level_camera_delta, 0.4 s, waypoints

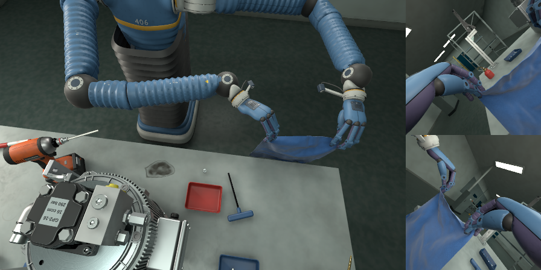R 241 665 351, 45 75 -49, 51 -67 -55, 0, tips 14 37 144, 20 47 143, 6 47 144, -10 42 137. L 464 665 321, -12 82 -56, 18 57 80, 0, tips 13 -39 143, 27 -41 142, 5 -48 144, -11 -42 137. Camera 837, 1 88 47, 100 -1 0

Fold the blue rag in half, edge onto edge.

R494533427t504530494i499483491m499488494r500501500 L495533427499500501500t505470493i492513492m500513494
